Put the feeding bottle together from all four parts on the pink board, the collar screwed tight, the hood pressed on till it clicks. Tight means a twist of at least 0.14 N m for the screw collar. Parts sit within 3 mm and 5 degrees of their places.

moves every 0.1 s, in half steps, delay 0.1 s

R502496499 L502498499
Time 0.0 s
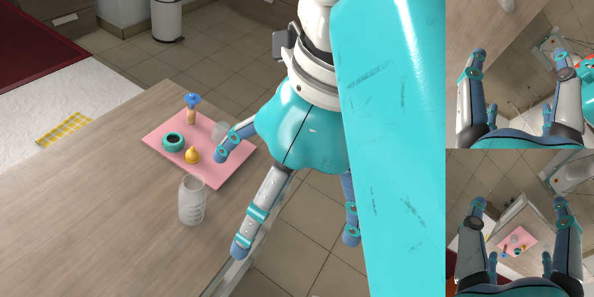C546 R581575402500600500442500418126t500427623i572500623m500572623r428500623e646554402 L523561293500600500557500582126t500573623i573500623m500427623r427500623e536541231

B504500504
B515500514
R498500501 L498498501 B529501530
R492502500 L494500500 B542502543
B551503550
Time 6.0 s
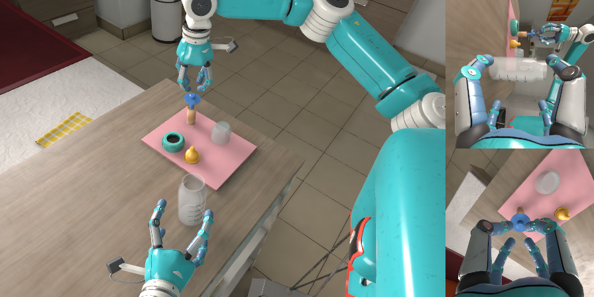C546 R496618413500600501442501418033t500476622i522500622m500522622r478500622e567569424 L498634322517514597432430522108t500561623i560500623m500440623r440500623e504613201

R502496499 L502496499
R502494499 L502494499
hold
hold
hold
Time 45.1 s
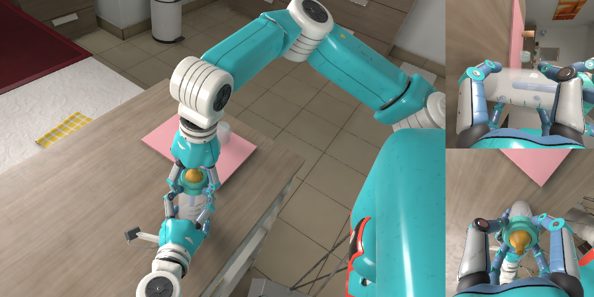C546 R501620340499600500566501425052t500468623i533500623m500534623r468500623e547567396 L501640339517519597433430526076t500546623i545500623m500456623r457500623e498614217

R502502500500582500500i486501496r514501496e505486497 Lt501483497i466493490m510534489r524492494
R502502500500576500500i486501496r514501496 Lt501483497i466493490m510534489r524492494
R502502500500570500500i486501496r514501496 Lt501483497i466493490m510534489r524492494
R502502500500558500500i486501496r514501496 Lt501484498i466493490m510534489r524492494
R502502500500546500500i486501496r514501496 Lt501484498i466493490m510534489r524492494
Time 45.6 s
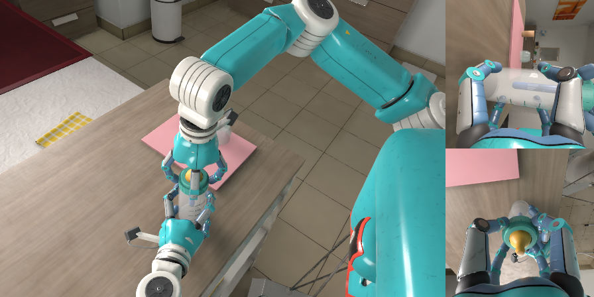C546 R501620340499600500501500400052t500468623i533500623m500534623r468500623e548564395 L501640339517519597433430526076t500546623i545500623m500456622r457500623e498614217

R500502500500532500500i486501496r514501496 Lt501484498i466493490m510534489r524492494
R500500500500516500500i486501496r514501496 Lt501484498i466493490m510534489r524492494
Ri486502496r514502496 Lt501483498i466493490m510534489r524492494
Ri486502496r514502496 Lt501483498i466493490m510534489r524492494
Ri486502496m501486497r514502496 Lt501484498i466493490m510534489r524492494
R502502500500508500500i486502496m501486497r514502496 Lt501483497i466493490m510534489r524492494
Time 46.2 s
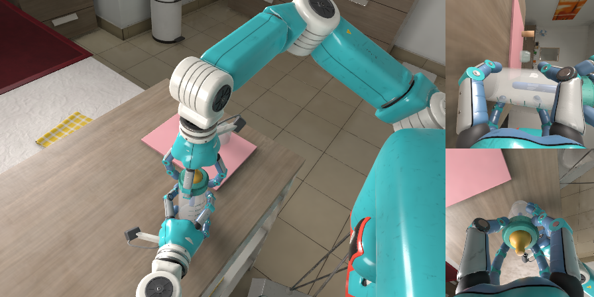C546 R501620340499600500482500402052t500468623i533500623m500534623r468500623e548563395 L501640339517519597433430526076t500546623i545500623m500456622r457500623e498614217

R502502500500522500500i486502496m501486497r514502496e502492499 Lt501483497i466493490m510534489r524492494
R502502500500536500500i486502497m501486497r514502496 Lt501484498i466493490m510534489r524492494
R502502500500546500500i486502497m501486497r514502496 Lt501484498i466493490m510534489r524492494
R501502502500556500500i486502497m501486497r514502496 Lt501484498i466493490m510534489r524492494
R502502500498564500500i486502496m501486497r514502496e503488495 Lt501484498i466493490m510534489r524492494
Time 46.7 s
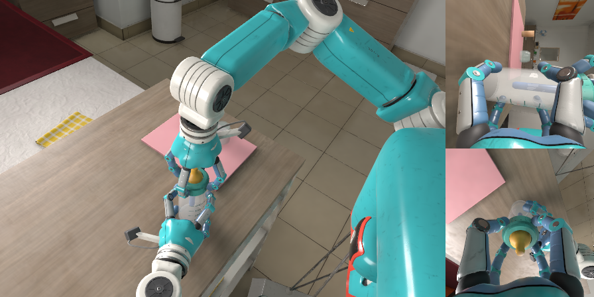C546 R501620340499600500459500409052t500468623i533500623m500534623r468500623e549561394 L501640339517519597433430526076t500546623i545500623m500456622r457500623e499614217

R502502500498570500500i486502496m501486497r514502496 Lt501484498i466493490m510534489r524492494
R502502500500574498500i486502496m501486497r514502496 Lt501484498i466493490m510534489r524492494
R502502500500580498500i486502496m501486496r514502496 Lt501484498i466493490m510534489r524492494
R502502500500586500500i486502496m501486496r514502496e506482491 Lt501484498i466493490m510534489r524492494
R502502500500588500500i486502496m501486496r514502496 Lt501484498i466493490m510534489r524492494
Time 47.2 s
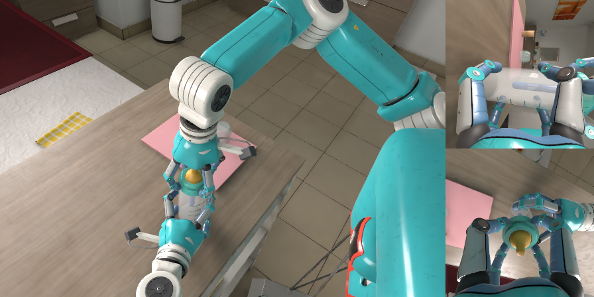C546 R502620340500600500411500454052t500468623i533500623m500534623r468500623e550558393 L501640339517519597433430526076t500546623i545500623m500456622r457500623e498614217

R502502499500590500500i486502496m501487497r514502496 Lt501484498i466493490m510534489r524492494
R502502499500592500500i486502496m501487497r514502496e507480487 Lt501484498i466493490m510534489r524492494
R502502499500590500500i486502496m501487497r514502496 Lt501484498i466492490m510534489r524492494
R502502499500590500500i486502496m501486497r514502496 Lt501484498i466492490m510534489r523492494
R500502500500590500500i486502496m501486496r514502496e506482485 Lt501484498i466492490m510534489r523492494
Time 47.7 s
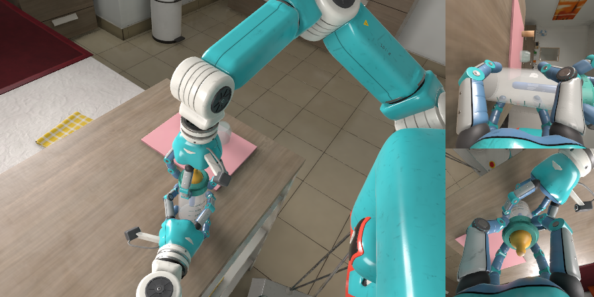C546 R502620339500600500407500536052t500468623i533500623m500534623r468500623e552552390 L501640339517519597433430526076t500546623i545500623m500456622r457500623e498614217

R500502498500586500500i486502496m501486496r514502496 Lt501484498i466492490m510534489r524492494
R500502498500584500500i486502496m501486496r514502496 Lt501484498i466492490m510534489r524492494
R502502500498580500500i486502496m501487497r514502496e508482485 Lt501484498i466492490m510534489r524492494
R500500500498572500500i486502496m501487497r514502496 Lt501484498i466492490m510534489r524492494
R500500500500566500500i486502496m501486497r514502496 Lt501484498i466492490m510534489r524492494
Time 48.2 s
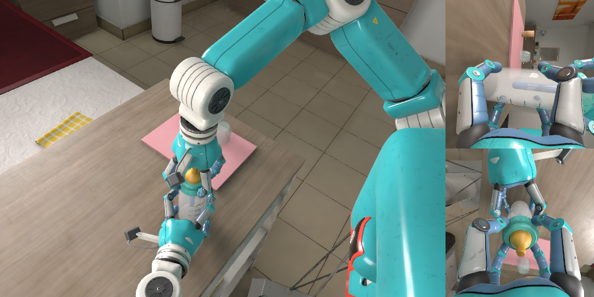C546 R502620339500600499461500592052t500468623i533500623m500534623r468500623e554547386 L501640339517519597433430526076t500546623i545500623m500456622r457500623e498614217

R500502500500560500500i486502496m501486496r514502496 Lt501484498i466492490m510534489r523492494
R502502500500550500500i486502496m501486496r514502496 Lt501484498i466492490m510534489r523492494
R502502500500542500500i486502496m501486496r514502496e506488485 Lt501484498i466492490m510534489r524492494
R502502500500528500500i486502496m501487497r514502496 Lt501484498i466492490m510534489r524492494
R502502500500514500500i486502496m501487497r514502496 Lt501484498i466492490m510534489r524492494
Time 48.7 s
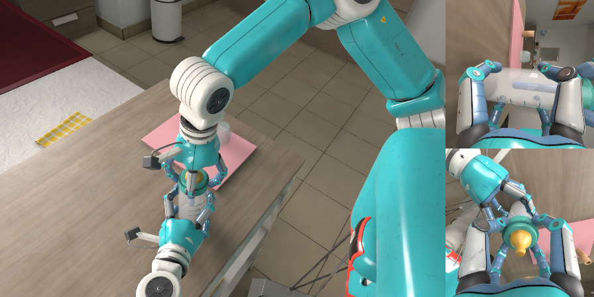C546 R502620339500600499512501599052t500468623i533500623m500533623r468500623e556544383 L501640339517519597433430526076t500546623i545500623m500456622r457500623e498614217

Ri486502496m501487497r514502496 Lt501484498i466492490m510534489r524492494
Ri486502496m501487497r514502496 Lt501484498i466492490m510534489r523492494
Ri486502496m501486497r514502496 Lt501484498i466492490m510534489r523492494
R500500500t500505499i493501499m501493499r507501499 Lt501484498i466492490m510534489r524492494
Rt500499500i499500500m500499500r501500500 Lt501484498i466492490m510534489r524492494
R502500500t500498500i501500500m500501500r499500500 Lt501484498i466492490m510534489r523492494
Rt500498500i503500500m500503500r498500500 Lt501484498i466492490m510534489r523492494
Rt500497500i504500500m500504500r496500500 Lt501484498i466492490m510534489r524492494
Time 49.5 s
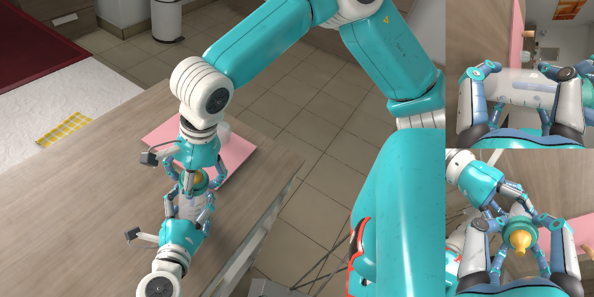C546 R502620339500600499518501598056t500466623i535500623m500535623r466500623e556543382 L501640339517519597433430526076t500546623i545500623m500456622r457500623e498614217

Rt500493500i507500500m500507500r492500500 Lt501484498i466492490m510534489r524492494
Rt500493500i505500500m500505500r494500500 Lt501484498i466492490m510534489r523492494
Rt500496500 Lt501484498i466492490m510534489r523492494
Lt501484498i466492490m510534489r523492494
R500496498500492500500r499500500 Lt501484498i466492490m510534489r523492494
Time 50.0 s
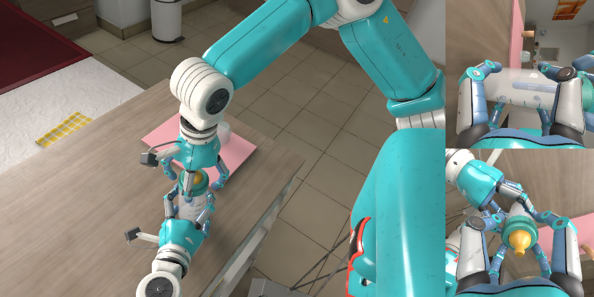C546 R502620339500600499518501598069t500459623i541500623m500541623r460500623e556544382 L501640339517519597433430525076t500546623i545500623m500456623r457500622e498614216

R500496498500478500500 Lt501484498i466492490m510534489r523492494
R502498500502466500500 Lt501484498i466492490m510534489r523492494
R502498500502456500500 Lt501484498i466492490m510534489r523492494
R502496499500450500500 Lt501484498i466492490m510534489r523492494
R502496500500446500500 Lt501484498i466492490m510534489r523492494
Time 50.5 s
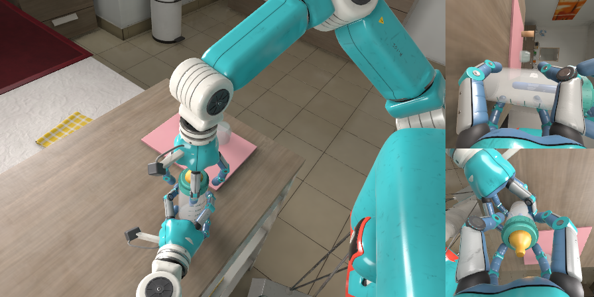C546 R501620339500600500489500599069t500459623i541500623m500541623r459500623e555545383 L501640339517519597433430525076t500546623i545500623m500457623r457500622e498614216

R502496500500438500500e495512511 Lt501484498i466492490m510534489r523492494
R500498500500432500500 Lt501484498i466492490m510534489r523492494
R500496500500428500500 Lt501484498i466492490m510534489r523491494
R502496500500424500500e495514513 Lt501484498i466492490m510534489r523491494
R502496500500420500500 Lt501484498i466492490m510534490r523491495
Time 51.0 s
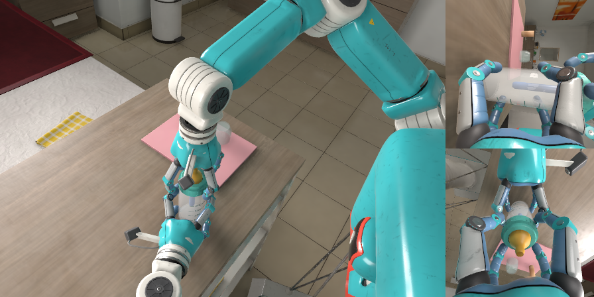C546 R501620339500600500432500573069t500459623i541500623m500541623r459500623e553550387 L501640339517519597433430525076t500546623i545500623m500456622r457500622e498614216

R502498499500416500500 Lt501484498i466492490m510534490r523491495
R502498500500412500500e493518513 Lt501484498i465492490m510534490r523491495
R502498500500408500500 Lt501484498i466492490m510534489r523491494
R502496500500406500500 Lt501484498i466492490m510534489r523491494
R500498500500404500500e494518509 Lt501484498i466492490m510534490r523491495
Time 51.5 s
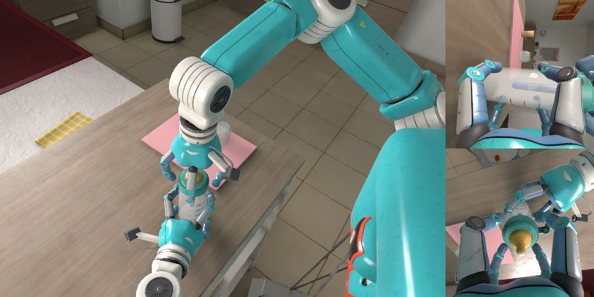C546 R502620339500600500400500498069t500459623i541500623m500541623r459500623e551554391 L501640339517519597433430525076t500546623i545500623m500457623r457500622e499614216

R500498500500402500500 Lt501484498i466492490m510534489r523491494
R502496499500400500500 Lt501484498i466492490m510534489r523491494
R502498500500400500500e494520509 Lt501484498i465492490m510534490r523491495
R502498499500400502500 Lt501484498i466492490m510534490r523491495
R502496499500400502500 Lt501484498i466492490m510534489r523491494
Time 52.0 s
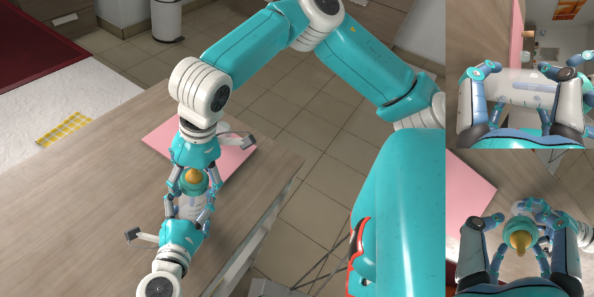C546 R501620340500600500443500418069t500459623i541500623m500541623r459500623e549560394 L501640339517519597433430525076t500546623i545500623m500456623r457500622e498614216

R500496500502400500500e495514503 Lt501484498i466492490m510534489r523491494
R500498500502400500500 Lt501484498i466492490m510534490r523491495
R502498499500402500500 Lt501484498i466492490m510534490r523491495
R502498500500402500500e497514505 Lt501484498i465492490m510534490r523491495
R502496499500404500500 Lt501484498i466492490m510534489r523491494
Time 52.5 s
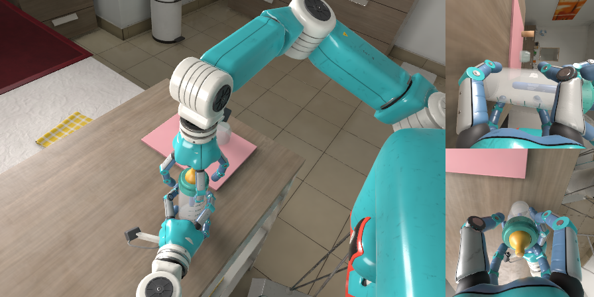C546 R501620340500600500533500406069t500459623i541500623m500541623r459500623e548565395 L501640339517519597433430525076t500546623i545500623m500456623r457500622e498614216

R502496499502408500500 Lt501484498i466492490m510534489r523491494
R502500500500410500500 Lt501484498i466492490m510534490r523491495
R502498499500414500500e498508501 Lt501484498i466492490m510534490r523491495
R502498499500416502500 Lt501484498i466492490m510534489r523491494
R502496499500420502500 Lt501485498i466492490m510534489r523491494
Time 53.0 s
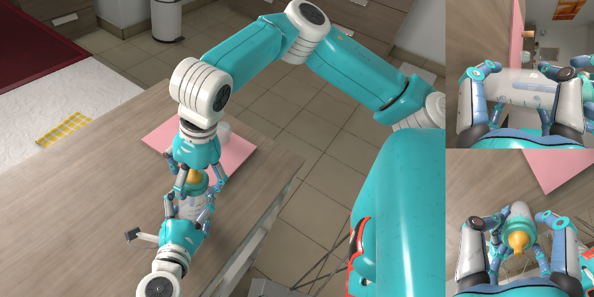C546 R501620339500600500593500464069t500459623i541500623m500541623r459500623e547569396 L501640339517519597433430525076t500546623i545500623m500456623r457500622e498614216

R500498500500426500500 Lt501485498i465492490m510534490r523491495
R500498500500432500500 Lt501484498i466492490m510534490r523491495
R502498500500436500500e498504500 Lt501484498i466492490m510534489r523491494
R502498500502440500500 Lt501485498i466492490m510534489r523491494
R500496500502448500500 Lt501485498i466492490m510534490r523491495
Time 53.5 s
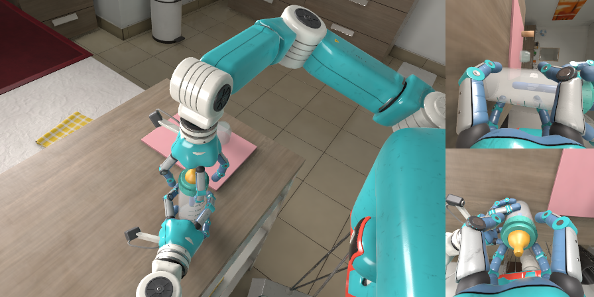C546 R501620340500600500595500530069t500459623i541500623m500541623r459500623e546572397 L501640339517519597433430525076t500546623i545500623m500456623r457500622e499614216

R502496500500456500500 Lt501485498i466492490m510534490r523491495
R502498500500460500500 Lt501485498i466492490m510534490r523491495
R502496499500472500500 Lt501485498i466492490m510534489r523491494
Lt501485498i466491490m510534489r523491494
Lt501485498i466491490m510534490r523491495
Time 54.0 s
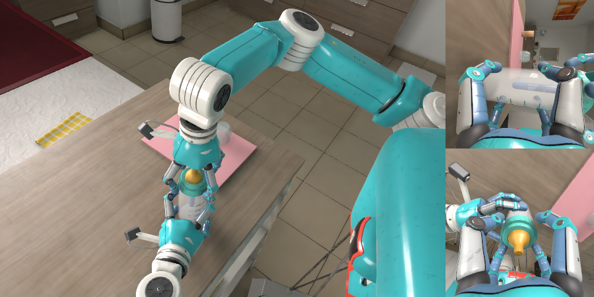C546 R501620339500600500579500561069t500459623i541500623m500541623r459500623e546573397 L501640339517519597433430525076t500546623i545500623m500457623r457500622e499614216

Lt501485498i466491490m510534490r523491495
R500498500 Lt501485498i466491490m510534490r523491495
Rt500505500i495500500m500495500r505500500 Lt501485498i466491490m510534489r523491494
R502498500 Lt501485498i466491490m510534489r523491494
Rt500505500i495500500m500495500r505500500 Lt501485498i466491490m510534490r523491495
Rt500505500i495500500m500495500r505500500 Lt501485498i466491490m510534490r523491495
Rt500505500i495500500m500495500r505500500 Lt501485498i466491490m510534490r523491495
